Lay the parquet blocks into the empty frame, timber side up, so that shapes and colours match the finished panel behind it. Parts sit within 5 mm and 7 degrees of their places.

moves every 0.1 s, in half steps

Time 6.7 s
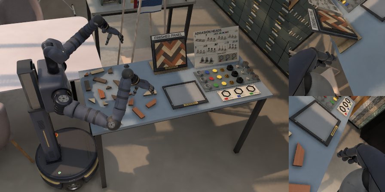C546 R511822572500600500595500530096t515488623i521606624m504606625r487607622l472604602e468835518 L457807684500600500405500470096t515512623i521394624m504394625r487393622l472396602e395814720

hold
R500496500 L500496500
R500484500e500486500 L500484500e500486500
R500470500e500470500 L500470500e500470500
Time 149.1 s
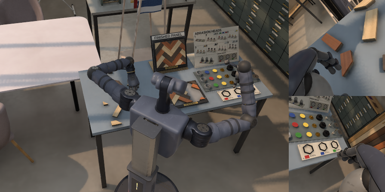C546 R658791575500600500552500585096t515488623i521606624m504606625r487607622l472604602e662804505 L489866617501600501473500596048t515485624i524422626m506422625r490460566l478461560e433800589

L382506468498566504500
L394512474500562504500
L414520479500556504500
L438522485498544504500
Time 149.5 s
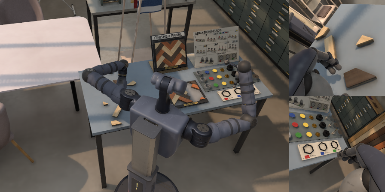C546 R658791575500600500552500585096t515488623i521606624m504606625r487607622l472604602e662804505 L469869612501600500516499599048t515485624i524422626m506422625r490460566l478461560e427798582

L460520491498530504500
L478516494500518502500
hold
L498502498500502502500
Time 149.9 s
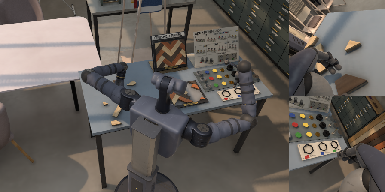C546 R658791575500600500552500585096t515488623i521606624m504606625r487607622l472604602e662804505 L465871611501600500527500596048t515485624i524422626m506422625r490460566l478461560e426798580

hold
L500500500
L500506500
L500520500
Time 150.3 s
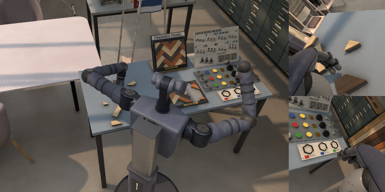C546 R658791575500600500552500585096t515488623i521606624m504606625r487607622l472604602e662804505 L465872611500600500527500596048t515485624i524422626m506422625r490460566l478461560e426799581

L500526500
L500522498
L500512500
hold
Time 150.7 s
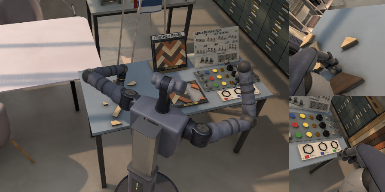C546 R658791575500600500552500585096t515488623i521606624m504606625r487607622l472604602e662804505 L465876611500600500527500596048t515485624i524422626m506422625r490460566l478461560e427799582

hold
hold
Lt500495500i500506500m500505500
hold
Lt500495500i500506500m500505500
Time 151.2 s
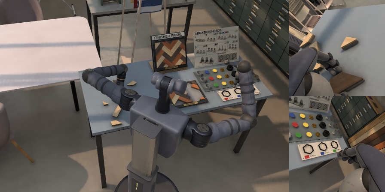C546 R658791575500600500552500585096t515488623i521606624m504606625r487607622l472604602e662804505 L465876611500600500527500596040t515481624i524427626m506426625r490460566l478461560e427799582

Lt500496500i500506500m500505500
Lt500496500i500506500m500505500
Lt500496500i500506500m500505500
Lt500501500i500501500m500505500
Lt500497499i500503499m500501499
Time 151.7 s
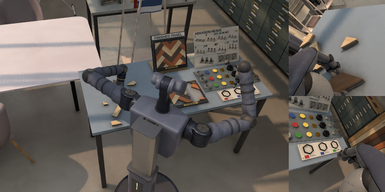C546 R658791575500600500552500585096t515488623i521606624m504606625r487607622l472604602e662804505 L465876611500600500527500596033t515479625i524432626m506431626r490460566l478461560e427799582

Lt501489498i499506498m500503498r500500498l501500499
Lt501482496i499508498m500505498r500500497l501500497
L500496498t502480496i499509498m499507498
L500488498r500500497l501500497
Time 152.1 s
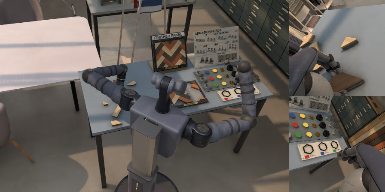C546 R658791575500600500552500585096t515488623i521606624m504606625r487607622l472604602e662804505 L465876611500600500527500596031t515478624i524432626m507431625r490460564l479461557e427799582

L506474500500498500500t502483496i498510497m499508497r500500497l501499497
L514462500500492500500
L532460498500480500500r500500497l500500498
L556462495500470500500r500500497l500500498
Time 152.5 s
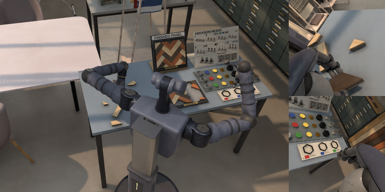C546 R658791575500600500552500585096t515488623i521606624m504606625r487607622l472604602e662804505 L468869611500600500520500598030t515478624i523432625m506432625r490460560l479460554e426799581

L584472495500464500500
L610484494500460500500e533502540
L626494494500460500500m500507498r500499498l500499499
L632496494500460498500
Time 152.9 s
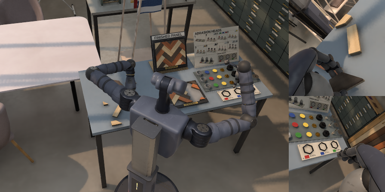C546 R658791575500600500552500585096t515488623i521606624m504606625r487607622l472604602e662804505 L490865610499600500492500600030t515478624i523432625m506432625r490460558l479460553e433799588

L632500492500460498500
L630500492500460498500t501482496r499499499l500499499
L632500492500460498500
L632500492500460498500
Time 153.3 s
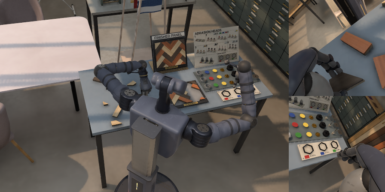C546 R658791575500600500552500585096t515488623i521606624m504606625r487607622l472604602e662804505 L517865608499600500464500593030t515477624i523432625m506432625r490459557l478459551e445802598

L632502492500460498500r500498499e569508539
L632502492502460498500e573504537
L632500492502460498500e574506533
L632500492502460498500e582508531
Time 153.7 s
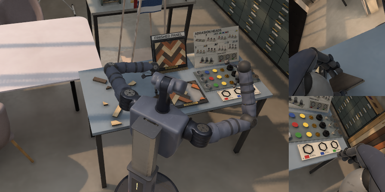C546 R658791575500600500552500585096t515488623i521606624m504606625r487607622l472604602e662804505 L545865607499600500439500579030t514477624i523433625m506432625r490457556l478459551e460804606

L630500494502460498500e584504527
L624502494502460498500e580504521
L608506494500462498500e572502515
L586514495502466498500
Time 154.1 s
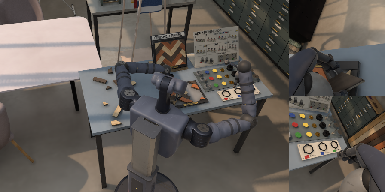C546 R658791575500600500552500585096t515488623i521606624m504606625r487607622l472604602e662804505 L571865605499600499419500559030t514477624i523433625m506432625r490457556l478459551e477805610

L562518497502472498500
L538518499502482498500
L518514502502490498500
L506508500
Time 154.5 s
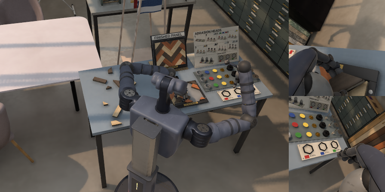C546 R658791575500600500552500585096t515488623i521606624m504606625r487607622l472604602e662804505 L581869605500600500411500546030t514477624i523433625m506432625r490457556l478459551e483806611

hold
hold
hold
L500500498500498500500
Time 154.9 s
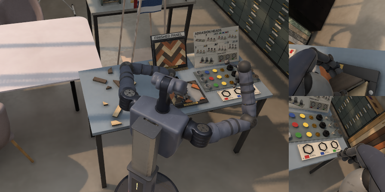C546 R658791575500600500552500585096t515488623i521606624m504606625r487607622l472604602e662804505 L581869605500600500411500546030t514477624i523433625m506432625r490457556l478459551e483806611

L500500496500496500500
L498504496500496500500
L498508498
L500508498
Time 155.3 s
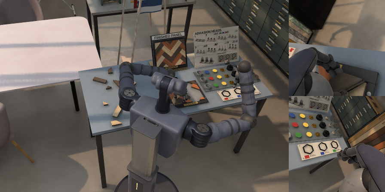C546 R658791575500600500552500585096t515488623i521606624m504606625r487607622l472604602e662804505 L580870604500600500410500544030t514477624i523433625m506432625r490457556l478459551e483806611

L502508500500500502500
L502510500504500506500
L504510500506500512500
L504508500510500518500
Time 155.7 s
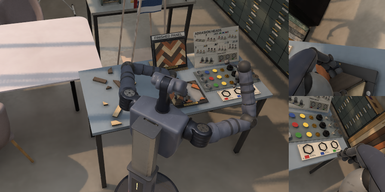C546 R658791575500600500552500585096t515488623i521606624m504606625r487607622l472604602e662804505 L581872604494600503410493544030t515477624i523433625m506432625r490457556l478459551e486806611

L504508498510500520500
L504504500508500514500
hold
hold
